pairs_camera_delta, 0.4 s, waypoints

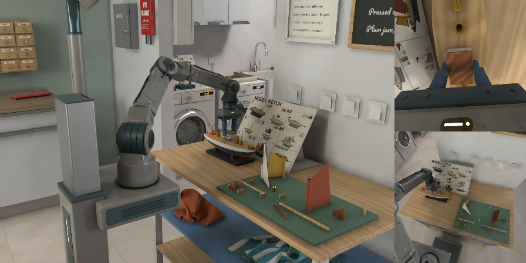R 152 6 1940, -1 96 29, -82 16 -55, 45. Camera 671, 0 -96 -28

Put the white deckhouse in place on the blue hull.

position x=+1 y=+5 z=-3 rotation rx=-0.1 ry=+0.1 rz=+0.0 grip=-10
